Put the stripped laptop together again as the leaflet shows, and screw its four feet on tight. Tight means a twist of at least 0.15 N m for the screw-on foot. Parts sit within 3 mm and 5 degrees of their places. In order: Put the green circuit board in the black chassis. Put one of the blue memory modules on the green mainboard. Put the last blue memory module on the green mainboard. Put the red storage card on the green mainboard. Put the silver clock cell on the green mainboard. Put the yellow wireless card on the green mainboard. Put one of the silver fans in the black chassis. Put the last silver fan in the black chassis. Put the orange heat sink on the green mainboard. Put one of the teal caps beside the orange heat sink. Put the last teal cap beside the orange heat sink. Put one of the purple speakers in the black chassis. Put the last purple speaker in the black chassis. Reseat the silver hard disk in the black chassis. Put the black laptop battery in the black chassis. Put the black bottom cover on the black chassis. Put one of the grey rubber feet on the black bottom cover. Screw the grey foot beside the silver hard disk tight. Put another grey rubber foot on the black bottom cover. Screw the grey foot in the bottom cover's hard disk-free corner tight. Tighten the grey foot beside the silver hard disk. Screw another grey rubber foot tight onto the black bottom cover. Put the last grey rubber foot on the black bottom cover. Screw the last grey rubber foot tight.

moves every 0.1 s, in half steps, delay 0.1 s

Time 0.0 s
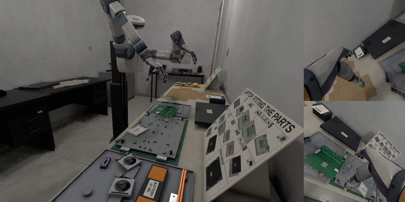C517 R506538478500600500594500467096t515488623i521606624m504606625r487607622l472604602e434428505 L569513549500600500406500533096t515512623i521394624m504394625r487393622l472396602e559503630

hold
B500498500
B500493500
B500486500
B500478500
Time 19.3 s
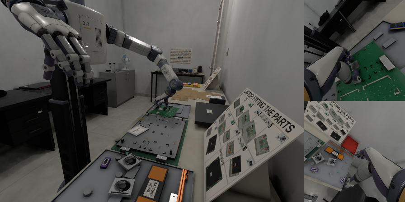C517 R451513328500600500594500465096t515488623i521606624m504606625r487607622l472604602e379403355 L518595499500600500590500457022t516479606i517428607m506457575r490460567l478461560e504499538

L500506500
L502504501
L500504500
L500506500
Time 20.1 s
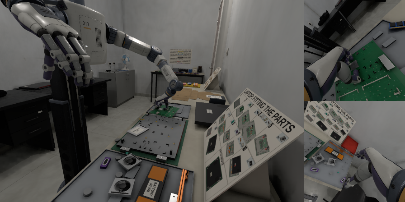C517 R451513328500600500594500465096t515488623i521606624m504606625r487607622l472604602e379403355 L518596499500600500590500457022t516479606i517427607m506457575r490460567l478461560e504500538

hold
Li499499501
hold
hold
L500502500
L500504500
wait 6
L501502498500500500500
L501502498502500501500
L500504500502500504500i499499501
L500504500
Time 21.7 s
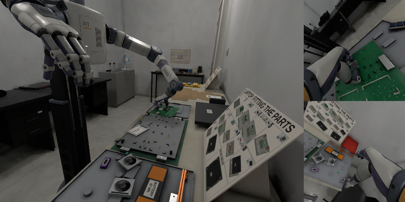C517 R451513328500600500594500465096t515488623i521606624m504606625r487607622l472604602e379403355 L518596499499600501590501457022t516479606i517427608m506457575r490460567l478461560e504500537

L500502500500500503500
hold
L500504500
hold
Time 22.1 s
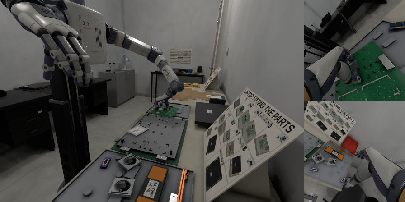C517 R451513328500600500594500465096t515488623i521606624m504606625r487607622l472604602e379403355 L518596499497600501590503457022t516479606i517427608m506457575r490460567l478461560e504500536

hold
hold
Lt501500500
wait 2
L500502500500500500500t501495501i500504501
Lt501495500i501505500
Li501505500
L502504501i501505500
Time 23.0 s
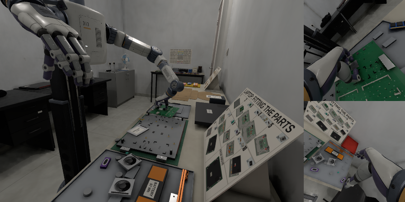C517 R451513328500600500594500465096t515488623i521606624m504606625r487607622l472604602e379403355 L518596499497600501590503457015t517475606i517432608m506457575r490460567l478461560e504501536

Li500505500
Lt501498500i499500500
Lt500497500
Lt500499499i500503499m500500499r500500499l501500499
Lt500496499i501507498m500500497r500500497l501500497
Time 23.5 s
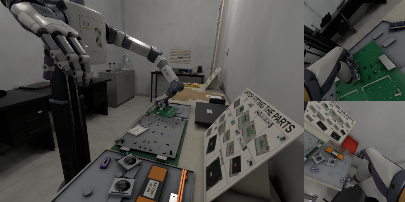C517 R451513328500600500594500465096t515488623i521606624m504606625r487607622l472604602e379403355 L518596499497600501590503457013t517473606i517433607m506457575r490460567l478461560e504501536

Lt501493497i502511496
Li502510496m500500497r500500497l501500497
Lt501491497i502511496m500500497r500500497l500500497
L503502500m500500497r500500497
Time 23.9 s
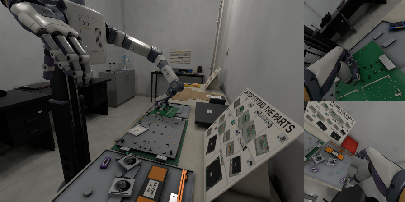C517 R451513328500600500594500465096t515488623i521606624m504606625r487607622l472604602e379403355 L518596499497600501590503457013t517473606i518434608m506456571r490460563l479461557e504501536

L503500500m500500497r500500497l500500498
L503498500m500500497r500500497l500499498
L502496501
L502494501m500500497r500499498l500499498
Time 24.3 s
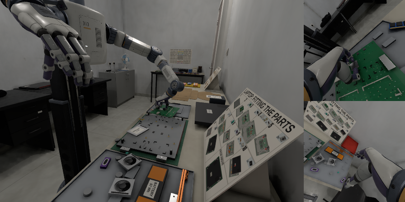C517 R451513328500600500594500465096t515488623i521606624m504606625r487607622l472604602e379403355 L518596499497600501590503457012t517473607i518435608m506456567r491460559l479460554e504500536

L502492501
L500492500
L498492499m500499498r499499499l500499499
L498492499
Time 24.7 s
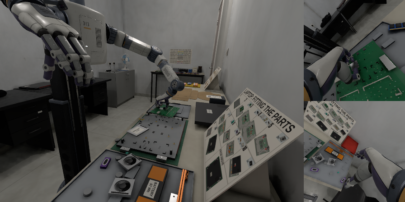C517 R451513328500600500594500465096t515488623i521606624m504606625r487607622l472604602e379403355 L518595499497600501590503457012t518473608i518435608m506456564r491459558l478459552e504500537

L499494502
L499496502r500499499
hold
hold
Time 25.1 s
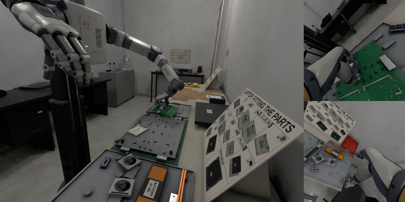C517 R451513328500600500594500465096t515488623i521606624m504606625r487607622l472604602e379403355 L518594499497600501590503457013t518473608i518435608m506455563r490458556l478458551e504499537

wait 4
Lt500489494i502511495r500499499
Lt500486492i502513493
L498498499i502514493
L498494499t500484492i502515493
L500492500
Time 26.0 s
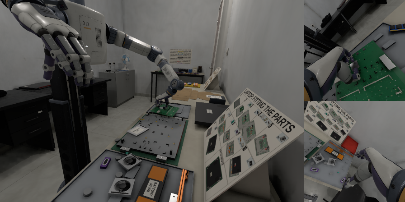C517 R451513328500600500594500465096t515488623i521606624m504606625r487607622l472604602e379403355 L518594499497600501590503457013t518473608i517435608m506455563r490457556l478458551e504499537

L502492501
L500490500
L500490500
L500490500
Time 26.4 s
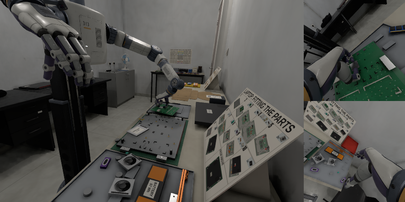C517 R451513328500600500594500465096t515488623i521606624m504606625r487607622l472604602e379403355 L518592499497600501590503457013t517473608i517435608m506455563r490457556l478458551e504498538

L500490500
L500490497
L500492497
L500494497
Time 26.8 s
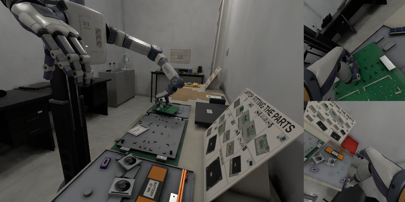C517 R451513328500600500594500465096t515488623i521606624m504606625r487607622l472604602e379403355 L518590499497600501590503457013t517473608i517435608m506455563r490457556l478458551e504497539

hold
hold
hold
hold
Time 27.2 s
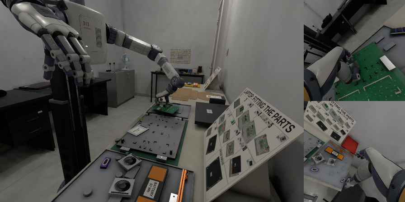C517 R451513328500600500594500465096t515488623i521606624m504606625r487607622l472604602e379403355 L518590499497600501590503457013t517473608i517435608m506455563r490457556l478458551e504497539

hold
hold
L501488498
L500476497
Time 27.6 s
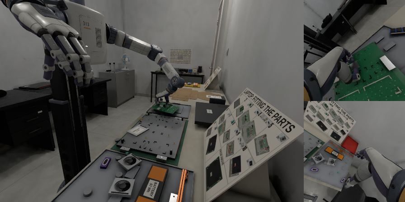C517 R451513328500600500594500465096t515488623i521606624m504606625r487607622l472604602e379403355 L518590498497600501590504457013t517473608i517435608m506455563r490457556l478458551e504497539

L500468494
L501466493500498500500
L503470484500486500500
L502478479501474498500
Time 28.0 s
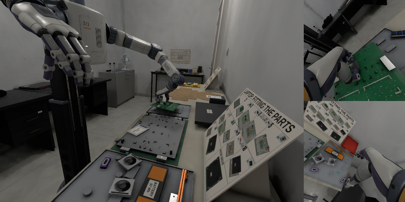C517 R451513328500600500594500465096t515488623i521606624m504606625r487607622l472604602e379403355 L518583497497600501591503458013t517473608i517435608m506455563r490457556l478458551e505494540

L504488474501468498500e504496495
L504494474501468498500
L502496473500468500500
L499496473500468500500
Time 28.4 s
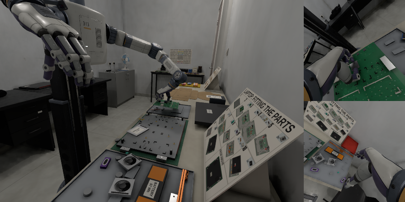C517 R451513328500600500594500465096t515488623i521606624m504606625r487607622l472604602e379403356 L519581492497600501598503480013t517473608i517435608m506455563r490457556l478458551e505494540

L499496473501466498500
L499496473501468498500t500483491
L500496472501468498500
L500498472500468497500
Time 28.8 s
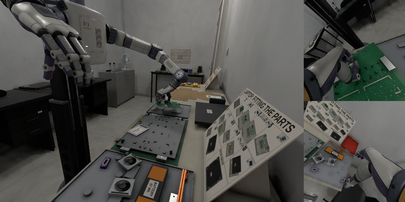C517 R451513328500600500594500465096t515488623i521606624m504606625r487607622l472604602e379403356 L519580486497600502600503504013t517473608i517435608m506455563r490457556l478458551e504496540

L503498471498468499500e499498502
L503498471500468500500
L505496470501468498500
L502498470501468498500
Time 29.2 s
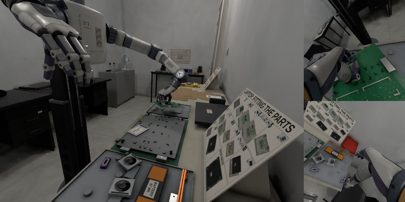C517 R451513328500600500594500465096t515488623i521606624m504606625r487607622l472604602e379403355 L519580480497600502596502527013t516473608i517435609m506455563r490457556l478458551e504496540

L502498473501468498500
L501498474500468500500
L499498476500468500500
L498496475500468500500
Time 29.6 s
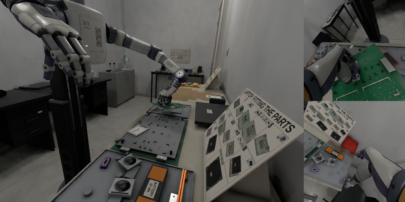C517 R451513328500600500594500465096t515488623i521606624m504606625r487607622l472604602e379403355 L520580474497600502587502549013t516473608i517435609m506455563r490457556l478458551e503497541

L501496474501468498500e499496507
L502498473501468498500
L505498473501468498500
L505498473500468500500
